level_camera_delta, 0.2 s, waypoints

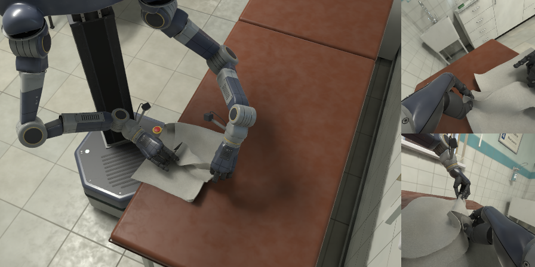R -98 1358 847, 66 74 -14, 42 -52 -75, 0, tips 25 60 117, 22 73 125, 6 43 123, -12 49 118, -28 103 103. L 55 1299 749, -13 99 5, 37 0 93, 5, tips 12 -38 122, 21 -50 125, 4 -65 124, -13 -48 122, -27 -49 109. Camera 2073, 0 82 57, 100 0 0

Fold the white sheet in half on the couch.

R507502501500503500500t495512493i498487497m499495497r499502501l500500500 L503501501500500500496t504491497i499511495m500500500r500500500l499499500
